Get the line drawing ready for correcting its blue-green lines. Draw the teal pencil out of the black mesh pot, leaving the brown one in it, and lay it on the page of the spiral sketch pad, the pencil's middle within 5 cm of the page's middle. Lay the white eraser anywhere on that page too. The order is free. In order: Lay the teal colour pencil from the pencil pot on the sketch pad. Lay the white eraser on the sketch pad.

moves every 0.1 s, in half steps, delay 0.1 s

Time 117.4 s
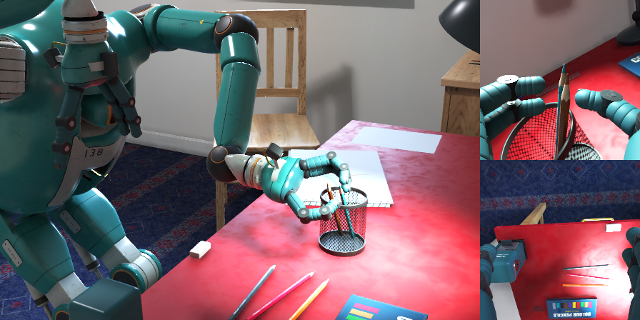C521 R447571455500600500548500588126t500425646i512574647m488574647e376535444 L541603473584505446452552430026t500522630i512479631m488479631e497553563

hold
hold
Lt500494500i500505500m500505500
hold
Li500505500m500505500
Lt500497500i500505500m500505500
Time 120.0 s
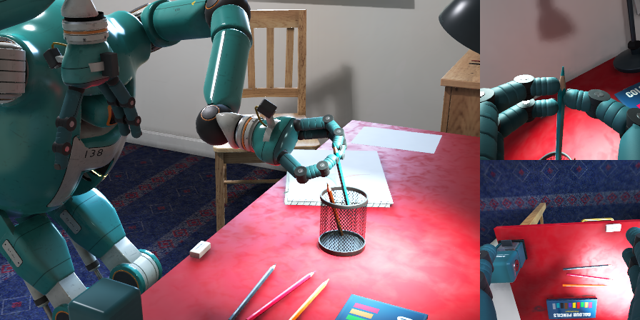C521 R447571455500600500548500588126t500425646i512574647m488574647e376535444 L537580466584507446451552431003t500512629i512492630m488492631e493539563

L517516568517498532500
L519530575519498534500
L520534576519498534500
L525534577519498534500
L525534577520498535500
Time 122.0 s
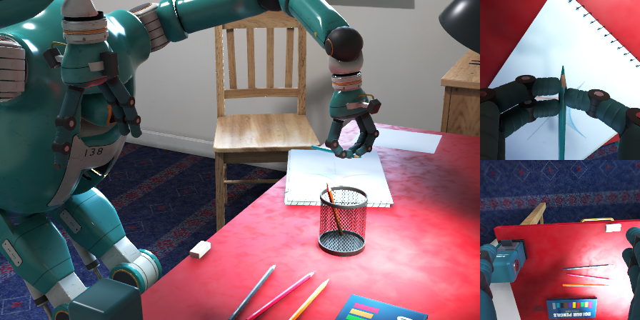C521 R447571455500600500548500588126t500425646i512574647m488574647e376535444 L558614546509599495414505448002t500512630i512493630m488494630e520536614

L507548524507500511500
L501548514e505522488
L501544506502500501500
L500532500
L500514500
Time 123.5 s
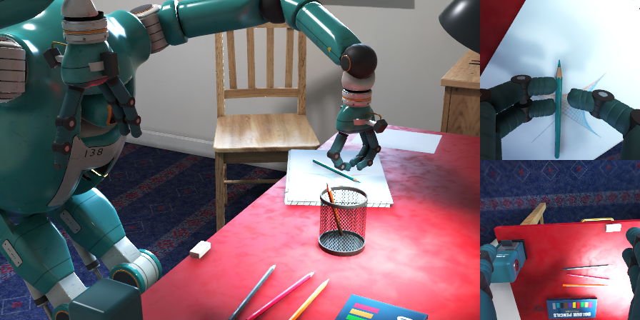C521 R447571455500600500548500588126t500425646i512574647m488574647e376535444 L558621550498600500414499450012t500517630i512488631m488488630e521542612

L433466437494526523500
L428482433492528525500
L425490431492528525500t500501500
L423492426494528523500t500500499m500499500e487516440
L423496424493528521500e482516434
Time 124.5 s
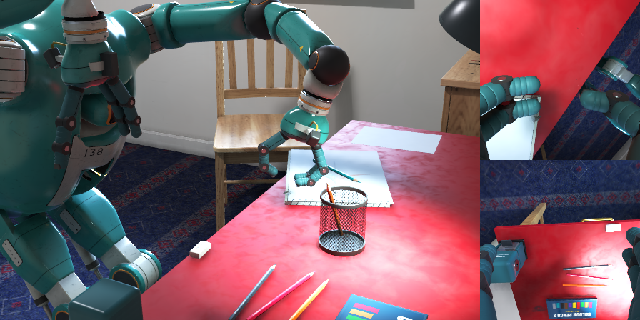C521 R447571455500600500548500588126t500425646i512574647m488574647e376535444 L517613513467594500406467500036t500527630i512474631m488474631e513547585

L418500427494528485500
L418500430495528481500
L418500430495526478500
L419502428495526475500e434480435
L421508430493526474500
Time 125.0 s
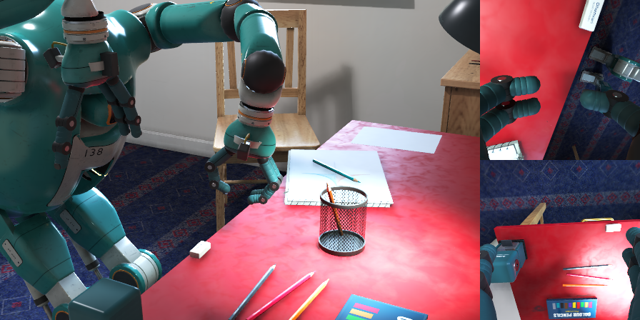C521 R447571455500600500548500588126t500425646i512574647m488574647e376535444 L495613494483599503405483525036t500527630i512474631m488474631e500545568

L425514433495526475500
L445534450497522482500
L472546471496518489500
L490534490
L497510497498504499500
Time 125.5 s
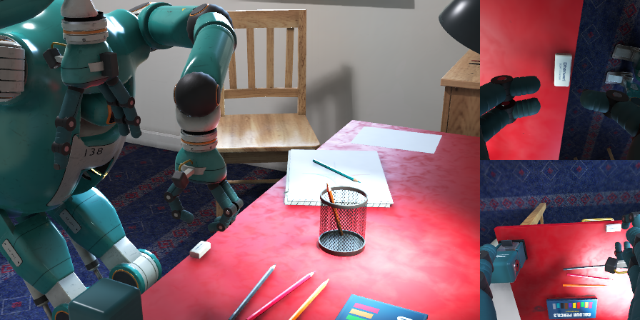C521 R447571455500600500548500588126t500425646i512574647m488574647e376535444 L481621481500600501411500545036t500527630i512474631m488474631e484547554

hold
hold
Re504512498 L498518499
L498534499500498500500
L498542499
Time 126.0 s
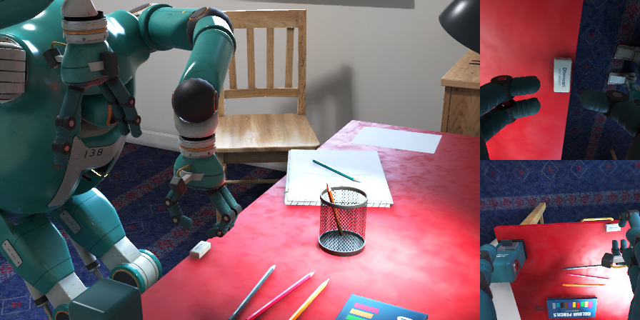C521 R447571455500600500548500588126t500425646i512574647m488574647e376535444 L480624481500600500411500545036t500527630i512474631m488474631e484548554

L500534497
L499534502
L500528500
L500516500
hold
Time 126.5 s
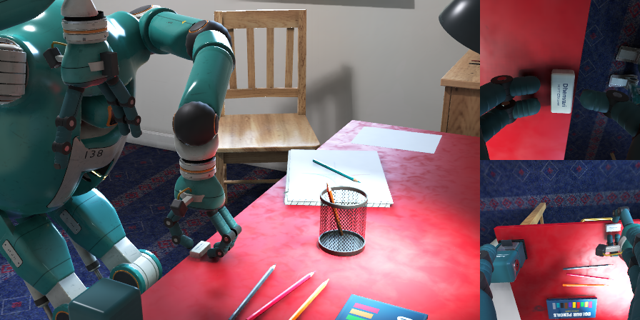C521 R447571455500600500548500588126t500425646i512574647m488574647e376536444 L480632480500600500411500545036t500527630i512474631m488474631e483555553

hold
Lt500495500i500505500m500505500
hold
Li500505500m500505500
Lt500497500i500505500m500505500
Li500505500m500505500
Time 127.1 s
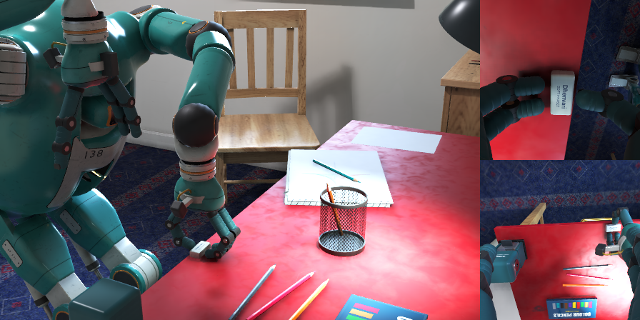C521 R447571455500600500548500588126t500425646i512574647m488574647e377536444 L480632480500600500411500545027t500523630i512479631m488479631e483555553

Lt500497500i500505500m500505500
Lt500497500i500505500m500505500
Lt500496500i500505500m500505500
Lt500501500i500501500m500505500
Lt500499499i500501499m500501499
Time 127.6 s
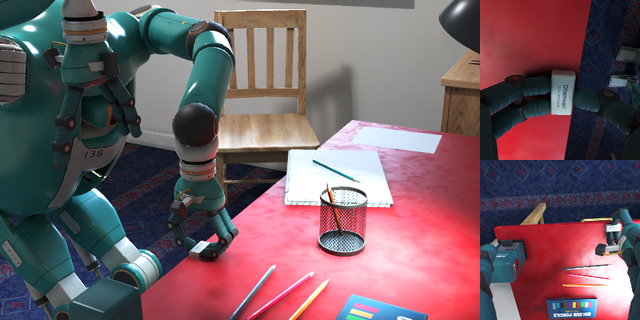C521 R447571455500600500548500588126t500425646i512574647m488574647e377536444 L480632480500600500411500545017t500520630i512485631m488485631e483555553

Lt500496497i500503498m500502498
Lt500493496i500505497m500503497
hold
Lt500493498i500506498m500505498
Lt500494498
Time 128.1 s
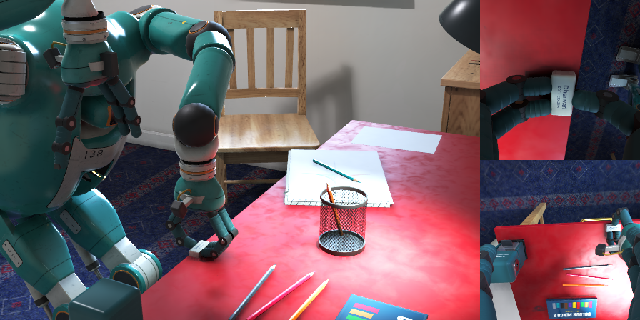C521 R447571455500600500548500588126t500425646i512574647m488574647e376536444 L480632480500600500411500545016t500519629i512486630m488486630e483555553

hold
Lm500506498
L500484503
L504456508
L521440525
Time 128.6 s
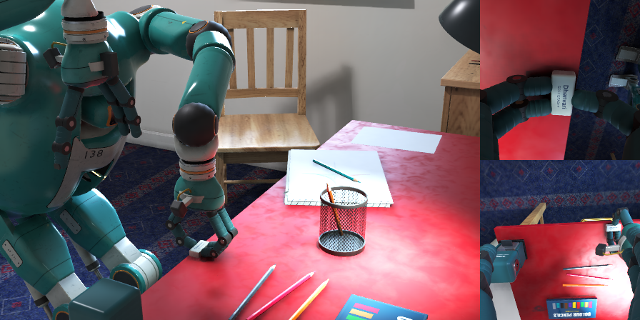C521 R447571455500600500548500588126t500425646i512574647m488574647e377536444 L480631481500600500411500545015t500518629i512486631m488486631e483554553

L545444552
L564458573
L571470584
L571480587
L569484586e556470580
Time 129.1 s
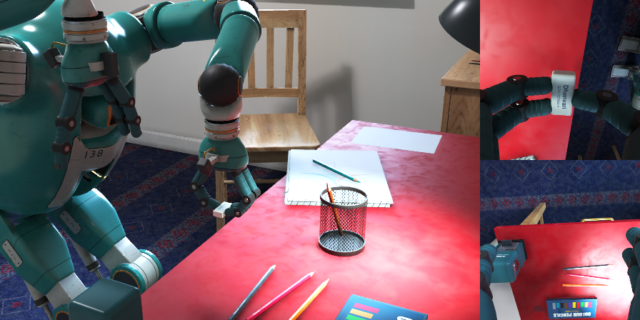C521 R447571455500600500548500588126t500425646i512574647m488574647e376536444 L492619495501600500411501545015t500518629i512486631m488486631e499541568

L569488586e548472581
L571488590e545478584
R500498500 L573492588e539486584
Re499498502 L571502590e535496583
L570506588e531500582
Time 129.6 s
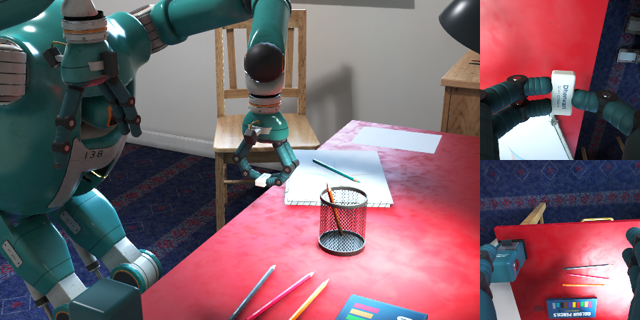C521 R447571455500600500548500588126t500425646i512574647m488574647e377537444 L512615518500600500411501545015t500518629i512486631m488486631e513535590

L568506587e525500580
L569512586e520504576
L568516582e515508570
L561524571
L545538552
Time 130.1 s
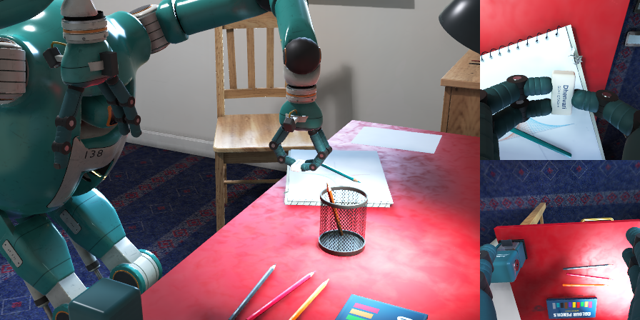C521 R447571455500600500548500588126t500425646i512574647m488574647e376535444 L530618541500600500411500545015t500518629i512486631m488486631e519535612

L526544529
L511546515
L503534505
L499518502
hold
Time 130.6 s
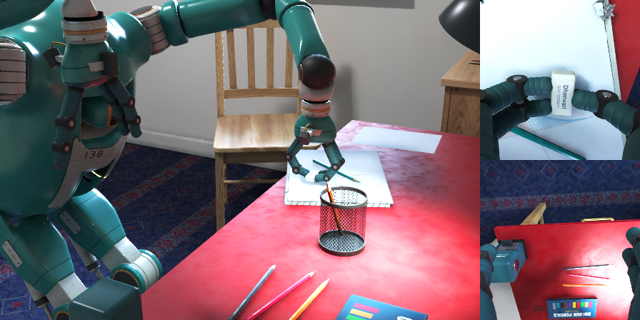C521 R447571455500600500548500588126t500425646i512574647m488574647e376536444 L537628549500600500411500545015t500518629i512486631m488486631e522541617

hold
L500498500
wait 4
L500498500t500497499i500503499m500503499
Lt500501500i500501500m500501500
L500498500t500502500i500499500m500499500
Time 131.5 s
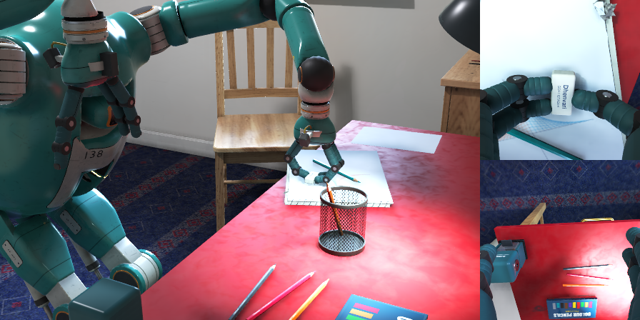C521 R447571455500600500548500588126t500425646i512574647m488574647e376536444 L537629549500600500411500545016t500519629i512486631m488486631e522541617

L500494500t500502500i500497500m500497500
L498480499t500503500i500496500m500496500
L496460499t500507499i500490499m500490499
L492440504t500506500m500491500e491466511
L485426509t500503500e489458517
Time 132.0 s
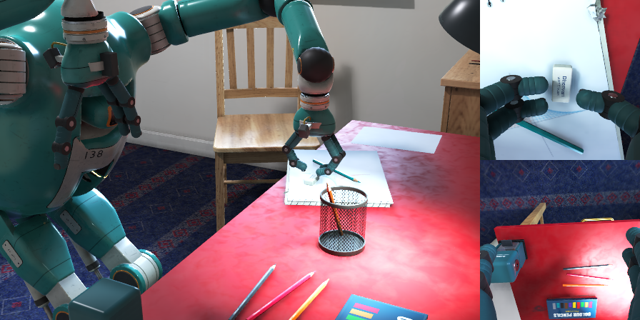C521 R447571455500600500548500588126t500425646i512574647m488574647e376536444 L536623549500600500411500545029t500525629i512479631m488480631e521539618

L479420516i500497500m500497500e487456528
L472422521
L469440521
L475454518
L485474511
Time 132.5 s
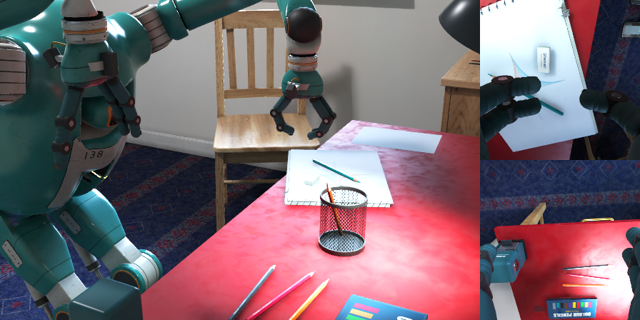C521 R447571455500600500548500588126t500425646i512574647m488574647e376536444 L530604554501600500411501545035t500527629i512475630m488475631e518529626

L495492503
hold
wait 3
L500502500
hold
hold
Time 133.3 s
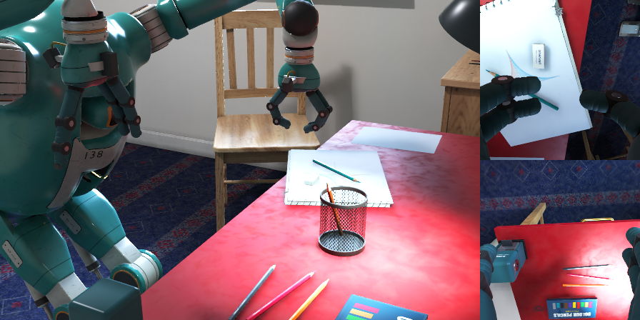C521 R447571455500600500548500588126t500425646i512574647m488574647e376536444 L529602555500600500411500545035t500527629i512475630m488475631e517527627

hold
hold
hold
hold
hold
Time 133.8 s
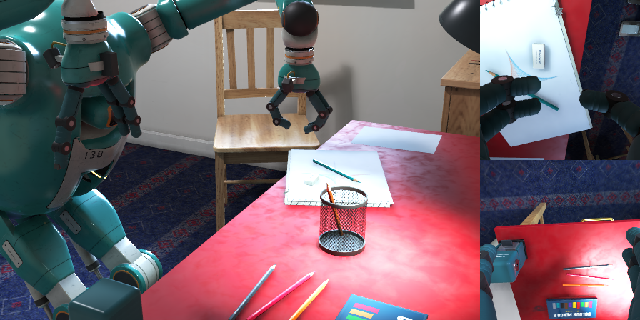C521 R447571455500600500548500588126t500425646i512574647m488574647e376536444 L529602555500600500411500545035t500527629i512475630m488475631e517527627

hold
hold
hold
hold
hold
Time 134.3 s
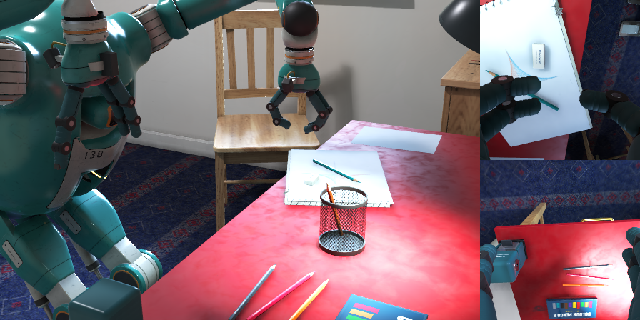C521 R447571455500600500548500588126t500425646i512574647m488574647e376536444 L529602555500600500411500545035t500527629i512475630m488475631e517527627

done
